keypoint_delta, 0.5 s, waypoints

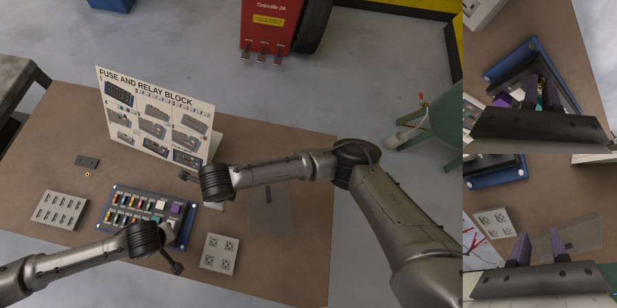R -35 656 119, 0 100 0, 22 0 98, 35. L -209 737 0, 1 100 0, -84 0 -54, 12. Base. Head -11 69. Camera 1659, 0 93 36, 100 0 0

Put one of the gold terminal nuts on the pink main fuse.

R500500500500500500500500500 L501501500510500529489500471 E500500
